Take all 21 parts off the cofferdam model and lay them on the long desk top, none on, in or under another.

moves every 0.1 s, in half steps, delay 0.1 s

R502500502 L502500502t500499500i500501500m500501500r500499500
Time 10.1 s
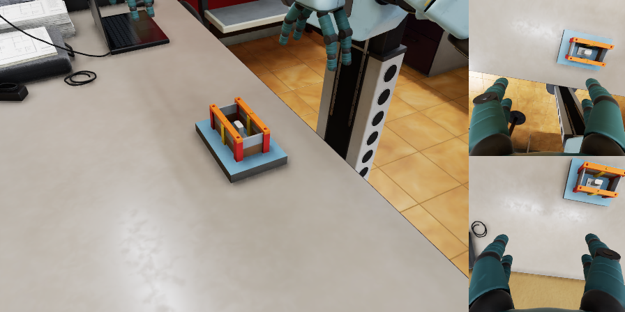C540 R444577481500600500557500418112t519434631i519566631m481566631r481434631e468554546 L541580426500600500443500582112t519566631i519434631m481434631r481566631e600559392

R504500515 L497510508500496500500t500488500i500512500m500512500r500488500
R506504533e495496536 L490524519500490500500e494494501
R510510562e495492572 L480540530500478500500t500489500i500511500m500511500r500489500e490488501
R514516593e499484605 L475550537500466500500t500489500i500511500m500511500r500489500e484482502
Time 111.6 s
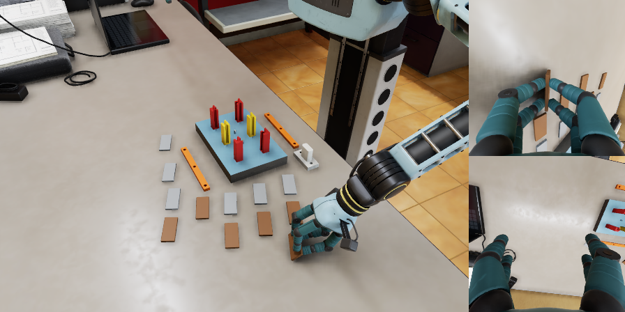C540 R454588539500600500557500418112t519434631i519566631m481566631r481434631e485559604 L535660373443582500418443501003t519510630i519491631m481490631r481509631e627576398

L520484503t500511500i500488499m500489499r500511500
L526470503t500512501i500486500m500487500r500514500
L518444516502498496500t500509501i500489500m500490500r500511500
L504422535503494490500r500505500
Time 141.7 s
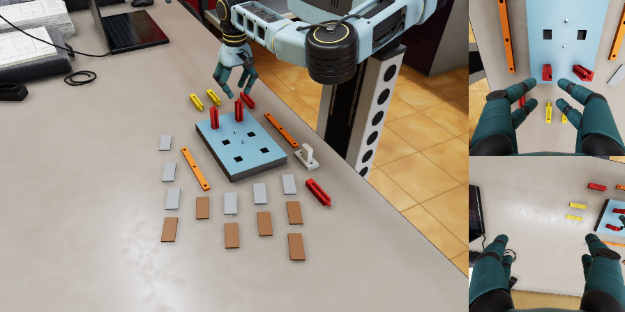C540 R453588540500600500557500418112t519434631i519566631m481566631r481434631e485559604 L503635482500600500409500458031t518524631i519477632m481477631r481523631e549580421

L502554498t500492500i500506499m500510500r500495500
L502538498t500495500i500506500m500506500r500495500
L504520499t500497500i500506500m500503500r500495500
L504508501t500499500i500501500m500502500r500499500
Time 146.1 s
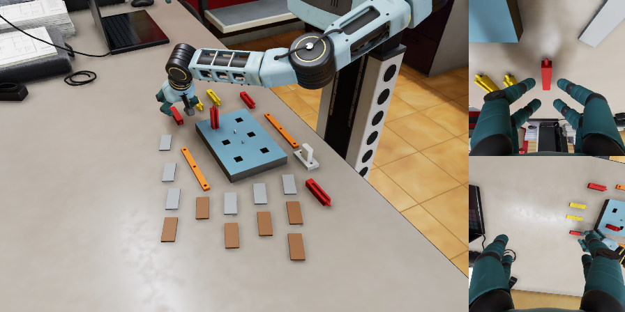C540 R453588539500600500557500418112t519434631i519566631m481566631r481434631e485559604 L461650488479587545409499458032t518523631i519475631m481482630r481519630e544592437

L569428466458500479500e496450469
L579442462456500478500
L586462457456500478500
L586478455458502479500
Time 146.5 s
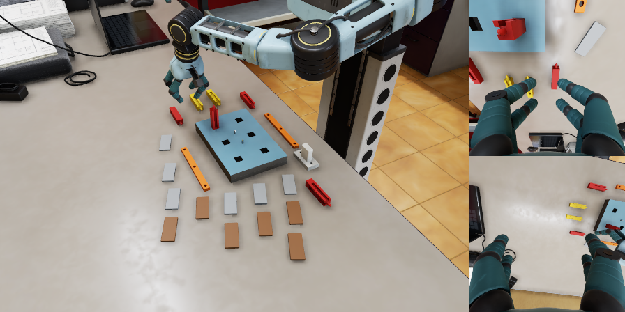C540 R453588540500600500557500418112t519434631i519566631m481566631r481434631e485559604 L471637483488596524409499458030t518523631i519477631m481477631r481523631e544583431

L576494461466502482500
L558504469475500487500
L537506482487500492500
L519504490
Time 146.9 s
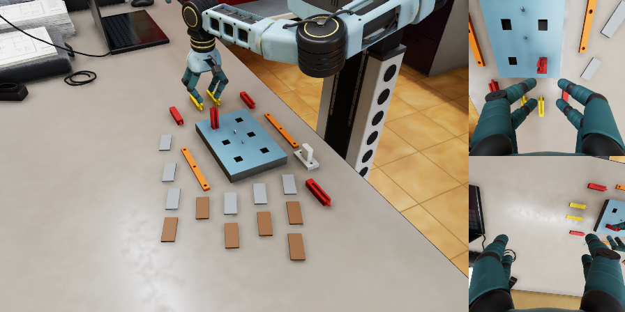C540 R453588540500600500557500418112t519434631i519566631m481566631r481434631e485559604 L484635476498600503409499458030t518523631i519477631m481477631r481523631e545579426

hold
L504498499498500498500
hold
hold
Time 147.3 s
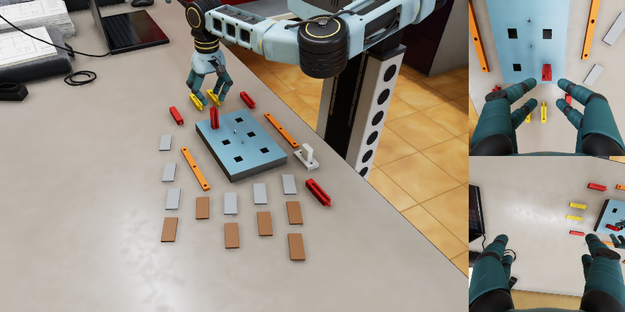C540 R453588540500600500557500418112t519434631i519566631m481566631r481434631e485559604 L486636474500600500409500458030t518523631i519477631m481477631r481523631e546579425

L502526500t500495500i500505500m500505500r500494500
L502550500t500498500i500502500m500501500r500498500
L504554501t500496499i500507498m500507498r500493498
L504538499t500496500i500504500m500504500r500495500
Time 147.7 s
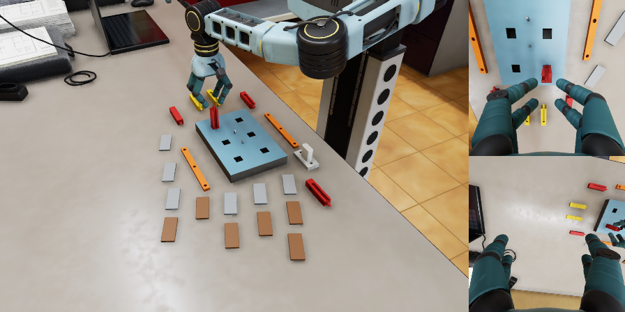C540 R454588540500600500557500418112t519434631i519566631m481566631r481434631e485559604 L486639475501600500409500458025t518521631i519479631m481479631r481520631e545581426

L504520499t500497501
Lt500497501i500503501m500502501
Lt500496501i500503501m500503501r500496501
Lt500495500i500504500m500504500r500497500
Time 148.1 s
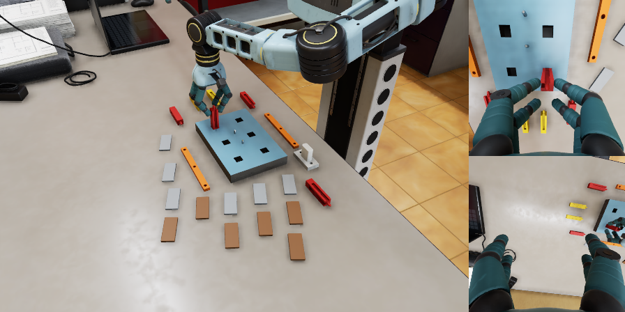C540 R453588540500600500557500418112t519434631i519566631m481566631r481434631e485559604 L487645474500600500409500458018t518517631i519483631m481483631r481516631e546583427

L502498500t500499499i500502499m500501499r500498499
L502496500t500496498i500508497m500507498r500493497
L502482500t500492496i500515494m500512495r500488495
L502464500t500490496i500516493m500513494r500487494
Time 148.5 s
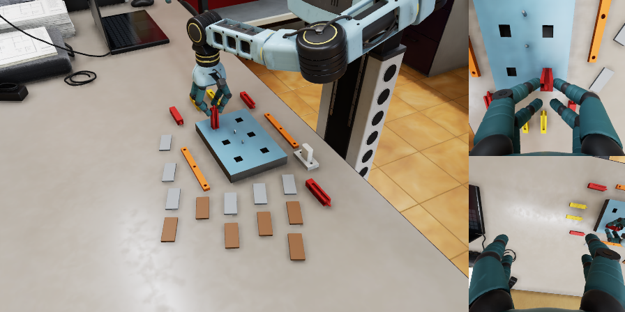C540 R453588540500600500557500418112t519434631i519566631m481566631r481434631e485559604 L486645475500600500409500458014t518515631i519485631m481486630r481512630e546583427

L503440508502500502500t500489496i500516493m500511495r500490495
L505426523506500503500m500507497
L509438560515500506500r500493497
L512464596523502509500
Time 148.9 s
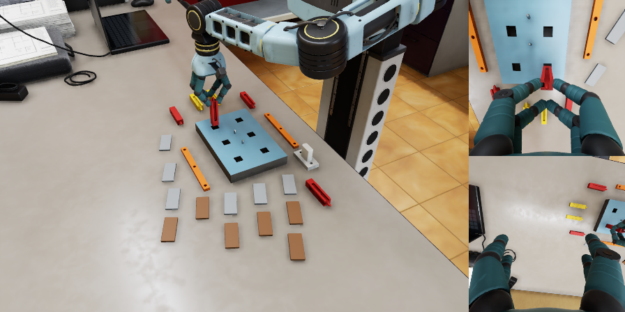C540 R453588540500600500557500418112t519434631i519566631m481566631r481434631e485559604 L486636476499600501409500458012t518514630i519486630m481493628r481505627e545579426

L515492621528500514500
L517508633532500514500
L517516635534500514500
L519520636534500514500
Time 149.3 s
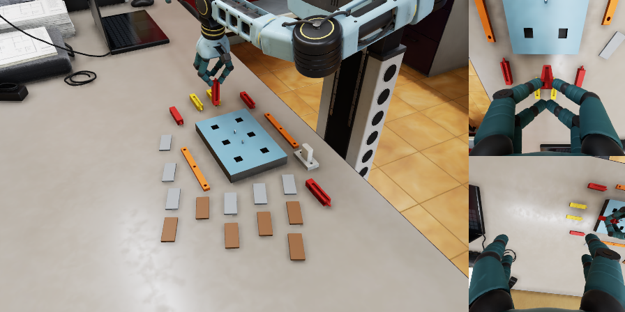C540 R453588540500600500557500418112t519434631i519566631m481566631r481434631e485559604 L488632495492598516409500458012t518514630i519486630m481493628r481505628e544582430

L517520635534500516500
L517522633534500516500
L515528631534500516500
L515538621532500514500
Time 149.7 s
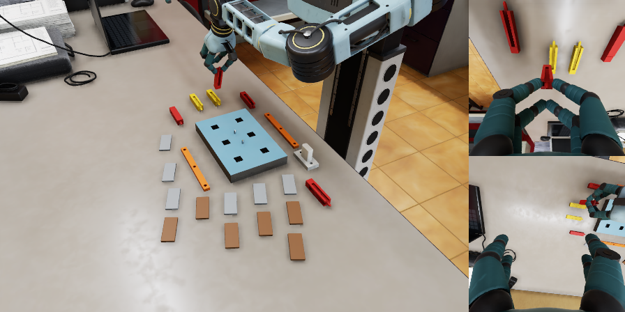C540 R453588540500600500557500418112t519434631i519566631m481566631r481434631e485559604 L490636519484592535409500458012t518514630i519486630m481493628r481505628e543589438

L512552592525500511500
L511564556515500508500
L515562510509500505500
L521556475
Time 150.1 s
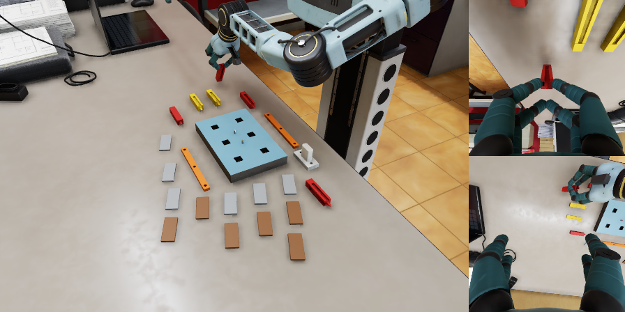C540 R453588540500600500557500418112t519434631i519566631m481566631r481434631e485559604 L492644537478585548409500459012t518514630i519486630m481493628r481505628e544597446

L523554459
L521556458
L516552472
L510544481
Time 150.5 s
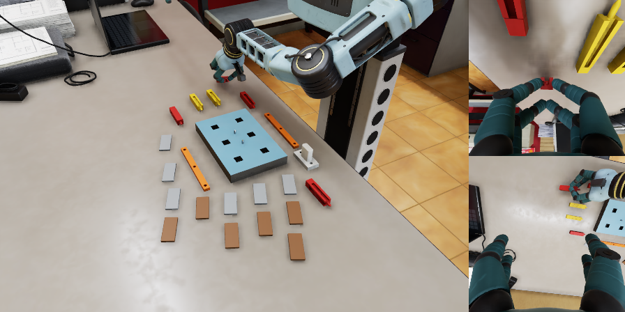C540 R454588539500600500557500418112t519434631i519566631m481566631r481434631e485559604 L495654532477584550409500459012t518514630i519486630m481493628r481505628e549602441

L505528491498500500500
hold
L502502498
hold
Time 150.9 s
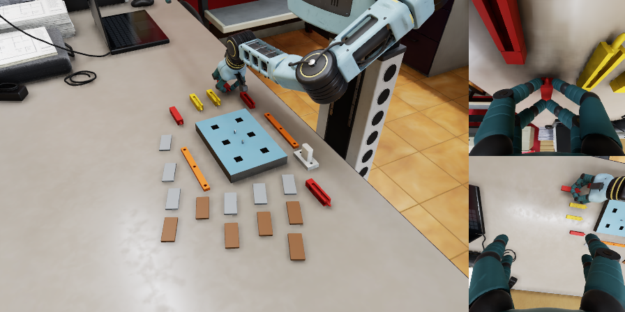C540 R453588540500600500557500418112t519434631i519566631m481566631r481434631e485559604 L496660530478584550409500459011t518514630i519486630m481493628r481505628e551604440

hold
L502500500t500495498i500508497m500504498r500496498
Lt500499500i500500499m500501500r500501500
Lt500502500i500498500m500498500r500502500
L502494498t500504500i500496500m500496500r500504500
L502478498t500511500i500490500m500487501r500514501
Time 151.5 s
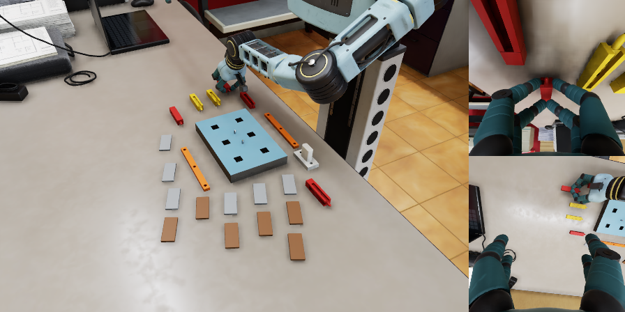C540 R453588540500600500557500418112t519434631i519566631m481566631r481434631e485559604 L496660530478584549409500459015t518515631i519484631m481492628r481507628e551604440

L502456498t500516500i500484500m500481502r500520502
L504428499t500512500i500488500m500482502r500519502
L504404497m500488502r500513502
L505384493i500498500m500493501
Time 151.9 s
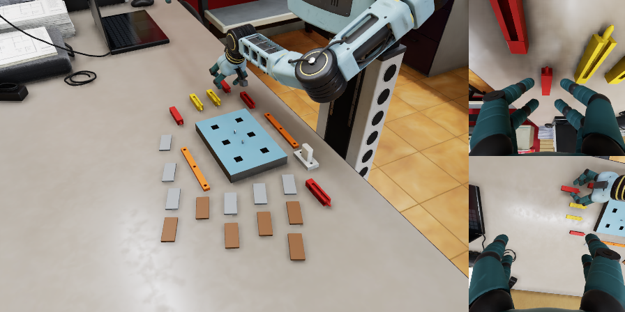C540 R453588540500600500557500418112t519434631i519566631m481566631r481434631e485559604 L496654530477584549409500458042t518529631i519472631m481477630r481523630e550602438

L507374489
L510380485
L510394485r500501500
L508420487r500501500
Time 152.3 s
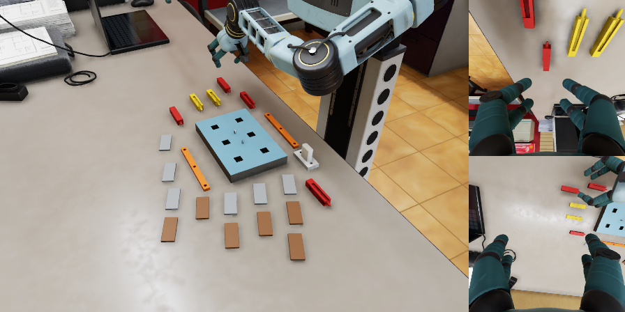C540 R453588540500600500557500418112t519434631i519566631m481566631r481434631e485559604 L497633528477584549409500458045t518531631i519470631m481470631r481529631e547595435

L507444491
L505468495
hold
hold
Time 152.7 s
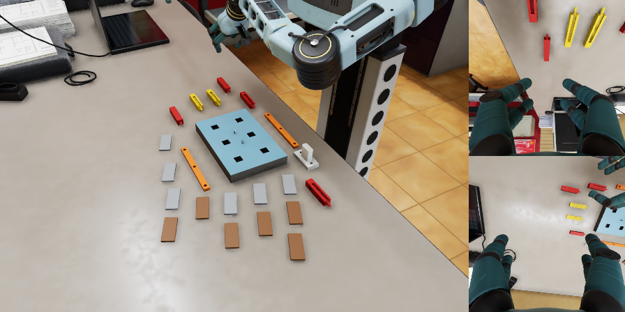C540 R453588540500600500557500418112t519434631i519566631m481566631r481434631e485559604 L498622526477584549409500458045t518531631i519470631m481470631r481530631e545590433

hold
hold
hold
hold
